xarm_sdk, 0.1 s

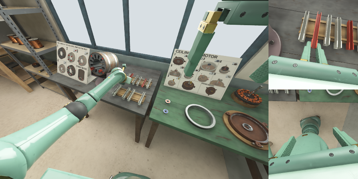R 324 -128 437, 0 0 -100, 0 -100 0, 110. L 722 164 57, 67 -9 -74, -25 -96 -11, 15. Base. Camera 157 14 530, 70 12 -70, 16 -99 0
right.set_servo_cartesian([323.6, -127.9, 437.2, -180.0, 0.1, 0.0])
right.set_gripper_position(850)
left.set_servo_cartesian([722.0, 164.3, 56.6, -171.6, -41.9, -20.2])
left.set_gripper_position(119)
base.move(0.0, 0.0, 0.0)

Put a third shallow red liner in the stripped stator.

right.set_servo_cartesian([323.5, -128.0, 437.2, -180.0, 0.1, 0.0])
left.set_servo_cartesian([698.6, 170.8, 85.1, -159.8, -39.4, -27.9])
left.set_gripper_position(3)
base.move(-0.1, 0.0, 0.0)
